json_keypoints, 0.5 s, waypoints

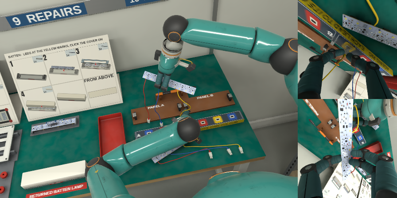R 543 85 240, 11 18 -98, -87 49 -1, 16, tips 0 -20 130, 12 15 130, -12 10 132. L 493 57 49, 63 2 -78, -47 81 -36, 24, tips 0 5 143, 12 -14 142, -12 -57 147. Base. Camera -82 176 910, 65 -3 -76, -17 -98 -10
{"right": {"points": [529.5, 62.9, 357.0, 558.7, 75.8, 239.9, 527.8, 93.4, 239.6], "thumb": [0.0, -20.2, 129.6], "index": [11.5, 15.0, 130.5], "middle": [-11.5, 10.0, 131.6]}, "left": {"points": [417.6, 55.2, 142.2, 482.4, 75.0, 40.7, 502.9, 39.2, 56.4], "thumb": [0.0, 5.4, 143.0], "index": [11.5, -14.5, 142.2], "middle": [-11.5, -57.2, 146.8]}, "base": [0.0, 0.0, 0.000]}

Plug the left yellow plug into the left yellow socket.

{"right": {"points": [529.0, 62.9, 356.8, 551.7, 79.5, 239.7, 533.8, 89.6, 239.5], "thumb": [0.0, -14.9, 126.9], "index": [11.5, 8.3, 125.9], "middle": [-11.5, 6.2, 130.0]}, "left": {"points": [417.5, 54.2, 137.7, 485.6, 69.1, 38.9, 499.4, 44.9, 49.2], "thumb": [0.0, -1.0, 140.0], "index": [11.5, -5.0, 138.5], "middle": [-11.5, -57.3, 146.7]}, "base": [0.2, 0.2, 0.000]}
